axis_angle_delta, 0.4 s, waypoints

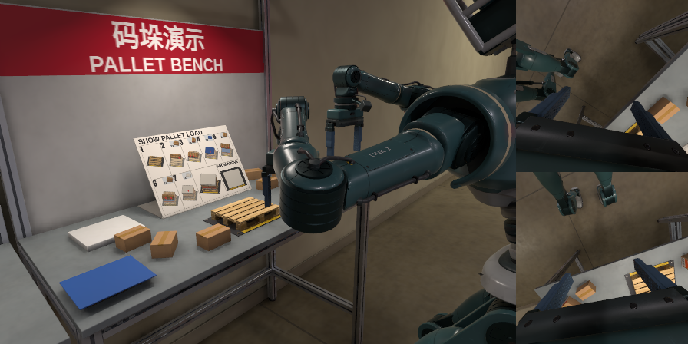R 411 58 239, 0 0 -100, 0 100 0, 110. L 309 359 172, 0 0 -100, 85 53 0, 110. Base. Camera -229 853 444, 78 -57 -26, -60 -80 -4

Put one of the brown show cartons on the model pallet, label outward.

right position: 0.1 0.1 -0.1; rotation: -0.57 0.82 -0.01 0.1
left position: 0.1 0.1 -0.1; rotation: -0.56 0.77 0.30 0.2
base: 5.7 3.3 5.0
